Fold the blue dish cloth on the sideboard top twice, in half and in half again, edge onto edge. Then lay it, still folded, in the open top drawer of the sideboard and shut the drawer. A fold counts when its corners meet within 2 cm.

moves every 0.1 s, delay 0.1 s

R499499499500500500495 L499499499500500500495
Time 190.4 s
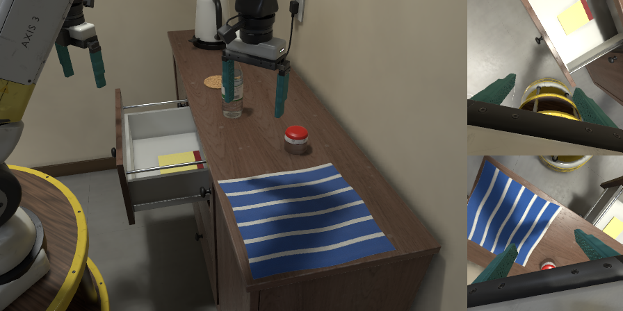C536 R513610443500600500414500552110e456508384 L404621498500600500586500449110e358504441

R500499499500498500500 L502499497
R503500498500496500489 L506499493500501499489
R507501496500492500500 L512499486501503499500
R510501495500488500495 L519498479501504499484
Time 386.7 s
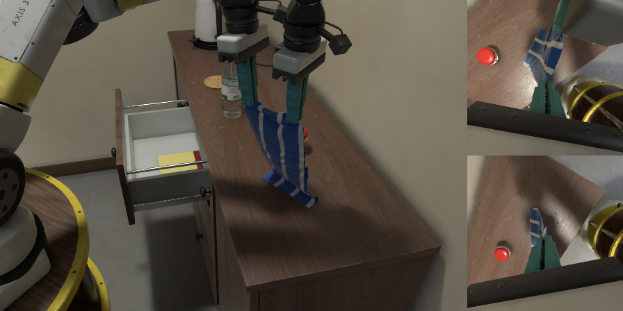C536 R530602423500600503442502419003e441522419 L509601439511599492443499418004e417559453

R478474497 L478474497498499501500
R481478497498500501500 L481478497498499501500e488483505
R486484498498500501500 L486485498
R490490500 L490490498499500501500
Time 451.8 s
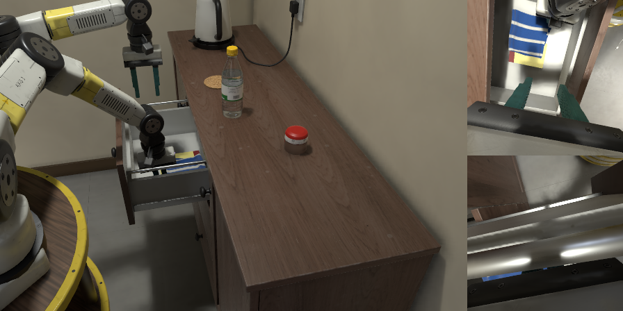C536 R446719498507600503403508477008e394590454 L434654538499600500402500478050e359592494

R498502497
R498503497499500501506
R498503497
R497503497
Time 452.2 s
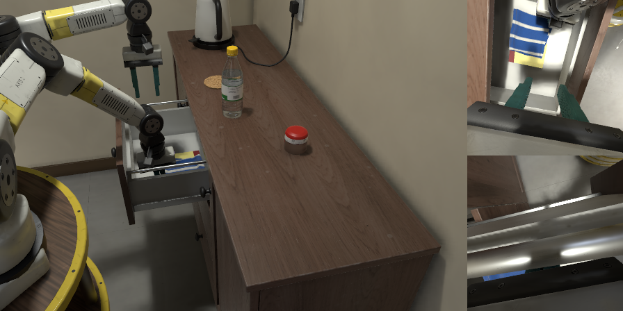C536 R446719498507600502403508477002e394590453 L434654538499600500402500478050e359592494

hold
hold
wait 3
R501502498
R502502499
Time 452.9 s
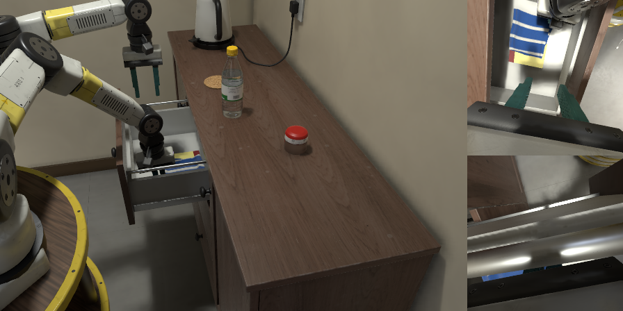C536 R446719498507600502403507477006e394590453 L434654538499600500402500478050e359592494

R504502499
R507502499
R508502500
R507501500
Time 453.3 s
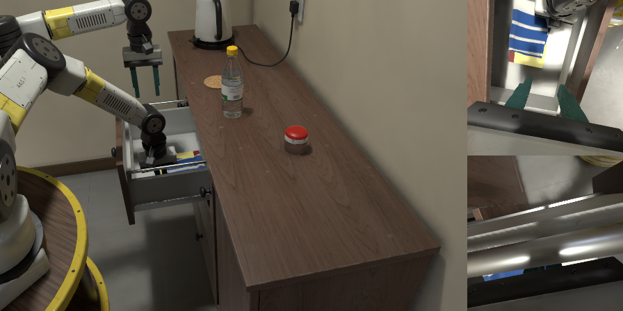C536 R448719498507600502403507477006e395591454 L434654538499600500402500478050e359592494

R505501499
hold
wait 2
R501500498
R502498498500500499508
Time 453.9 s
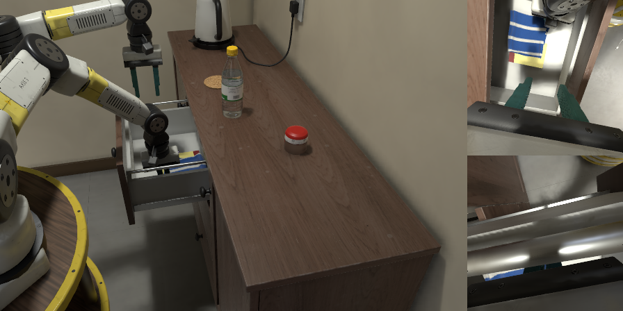C536 R449719499507600502403507477006e396591454 L434654538499600500402500478050e359592494

R501496497501500497500
R501493497502500494500
R501494497502500492500
R501497497502500492500
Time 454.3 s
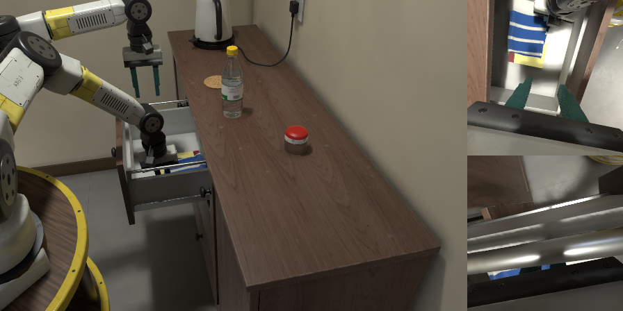C536 R450717498515599504404515477014e390590453 L434654538499600500402499478050e359592494

R500500498502500494500
R500502498501500496500
R501503498
R500503498500500499500
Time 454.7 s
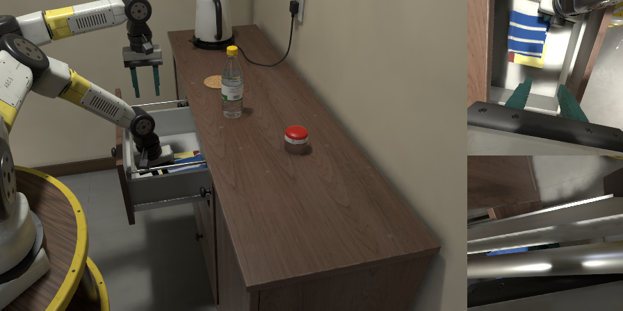C536 R450718497521598505405522477014e386591452 L434654538499600500402500478050e359592494

R500501499
hold
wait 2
R500497499
R499496499
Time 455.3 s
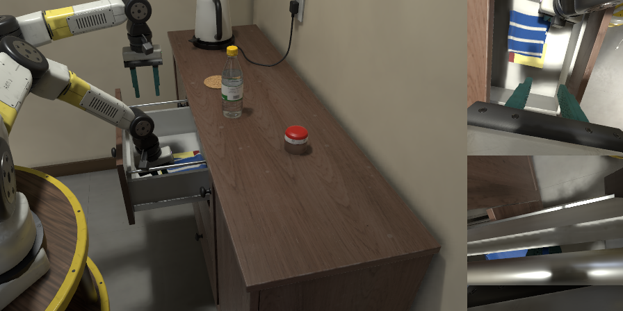C536 R450719497521598505405522477014e386591452 L434654538499600500402500478050e359592494

R497497498
R496499498
R498501498
R499502498
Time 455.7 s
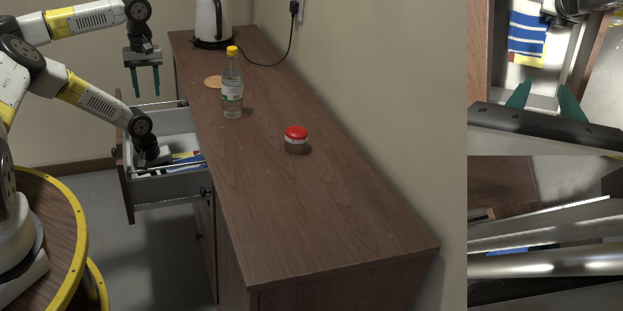C536 R448718497521598505405522477014e384591452 L434654538499600500402500478050e359592494

R500501499
hold
hold
hold
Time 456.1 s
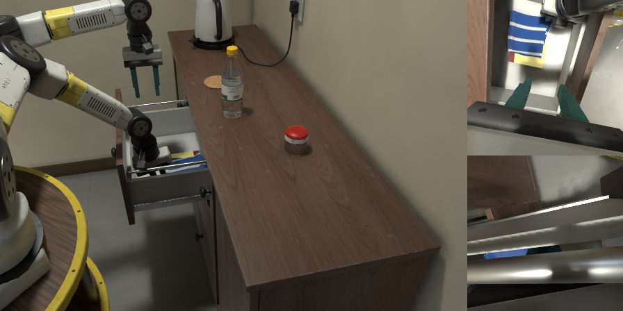C536 R448719497521598505405522477014e385591452 L434654538499600500402500478050e359592494

R500500499
R500501499
R501502499
R501502499
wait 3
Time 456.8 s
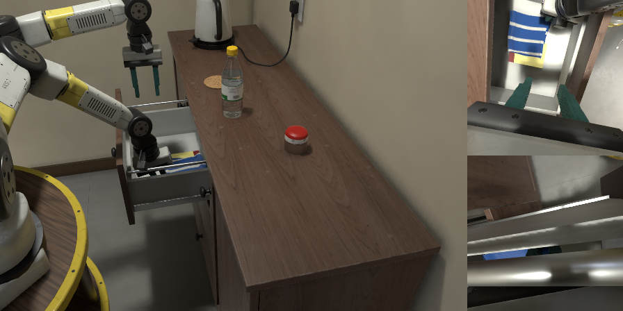C536 R448719497521598505405522477014e385592452 L434654538499600500402500478050e359592494

hold
R501502499500500501500
R501502499500500502500
R501502499500500503497
R501502499500500503509
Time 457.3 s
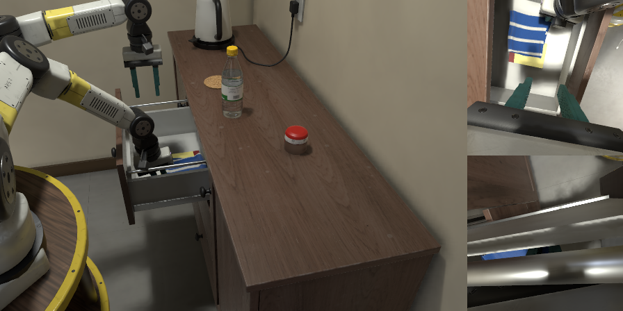C536 R448719497518598505404519477014e387591452 L434654538499600500402500478050e359592493

R501502499500500502504
hold
hold
R501502499501500499500
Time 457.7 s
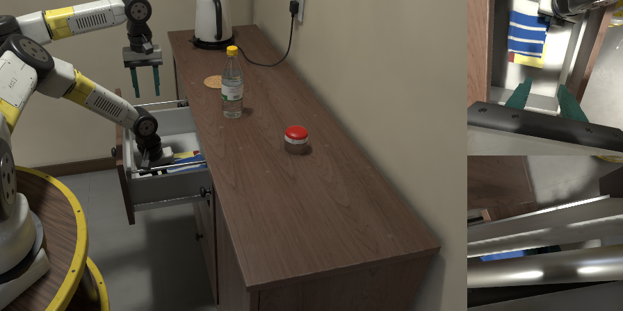C536 R448719497516599504404517477013e389591453 L434654538499600500402500478050e359592494

R502502499501500498490
R503501499500500498497
R501501499500500499508
R501501499501500498500
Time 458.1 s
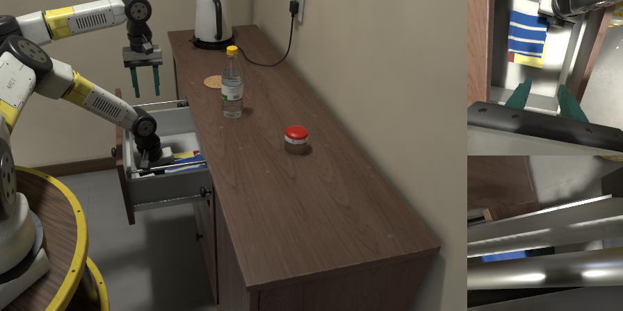C536 R449720497518598505404519477000e388592452 L434654538499600500402500478050e359592494

R502501499501500498500
hold
R500502498500500499500
hold
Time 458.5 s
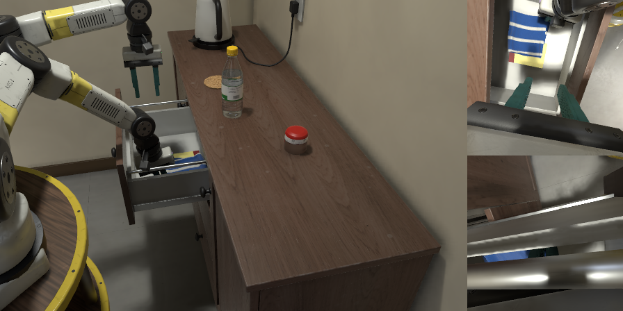C536 R449719497520598505405521477006e386592452 L434654538499600500402500478050e359592494

hold
hold
R500502499500499499500
R500502499501499497495
R500502499501500497500
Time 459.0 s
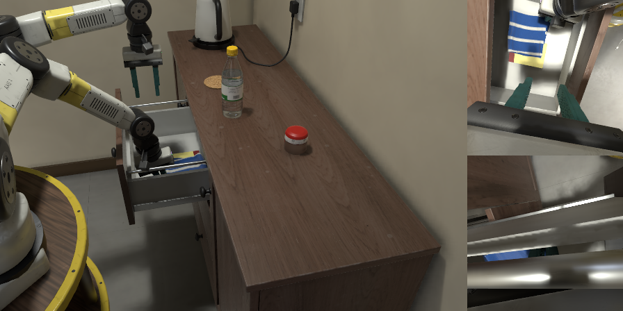C536 R449719497522597506405522477006e385592452 L434654538499600500402500478050e359592494

R500502498501500498500
R500503499
hold
R501502499
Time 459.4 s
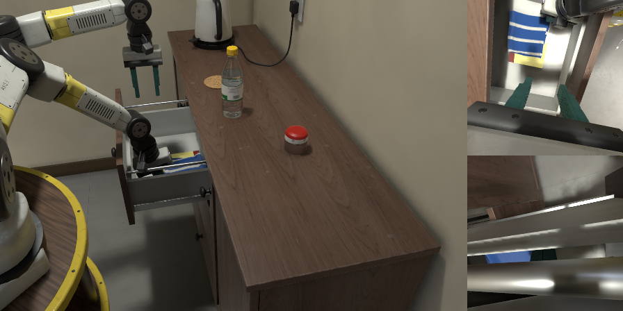C536 R449719497524597506406525477000e383593451 L434654538499600500402500478050e359592493

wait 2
R501500499
R501498499500500499512
R500494499500500500500
R499489500500500502526
R499485501499500505500
